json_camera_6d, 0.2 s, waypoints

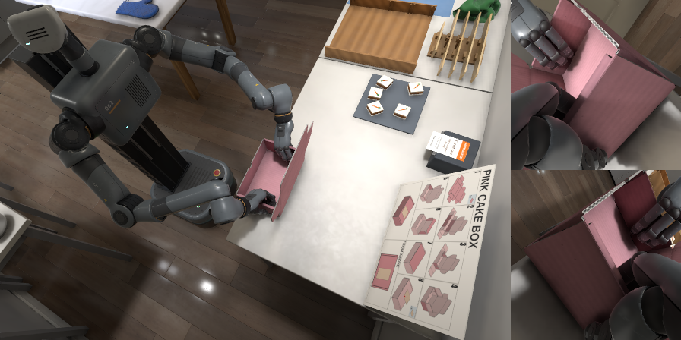R 34 141 990, 50 56 66, 39 -83 41, 4, tips 14 41 122, 25 61 123, 6 61 123, -14 60 120. L 134 -72 1065, 53 46 72, 36 -88 30, 4, tips 17 -45 122, 25 -65 124, 6 -66 123, -14 -66 120. Base. Camera 1768, -17 -43 -89
{"right": {"position": [0.034, 0.141, 0.990], "rotation": [-0.775, -0.051, 0.630, 0.388, -0.826, 0.409], "gripper": 0.004, "thumb": [0.014, 0.041, 0.122], "index": [0.025, 0.061, 0.123], "middle": [0.006, 0.061, 0.123], "ring": [-0.014, 0.060, 0.120]}, "left": {"position": [0.134, -0.072, 1.065], "rotation": [-0.770, -0.102, 0.629, 0.361, -0.883, 0.299], "gripper": 0.004, "thumb": [0.017, -0.045, 0.122], "index": [0.025, -0.065, 0.124], "middle": [0.006, -0.066, 0.123], "ring": [-0.014, -0.066, 0.120]}, "base": [0.000, 0.000, 0.000]}

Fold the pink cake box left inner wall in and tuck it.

{"right": {"position": [0.035, 0.138, 0.990], "rotation": [-0.777, -0.047, 0.628, 0.382, -0.827, 0.411], "gripper": 0.000, "thumb": [0.020, 0.072, 0.105], "index": [0.023, 0.043, 0.115], "middle": [0.006, 0.055, 0.121], "ring": [-0.014, 0.056, 0.119]}, "left": {"position": [0.135, -0.068, 1.065], "rotation": [-0.733, -0.060, 0.678, 0.359, -0.880, 0.310], "gripper": 0.000, "thumb": [0.022, -0.073, 0.107], "index": [0.024, -0.051, 0.119], "middle": [0.006, -0.058, 0.121], "ring": [-0.014, -0.061, 0.119]}, "base": [0.000, 0.000, 0.000]}
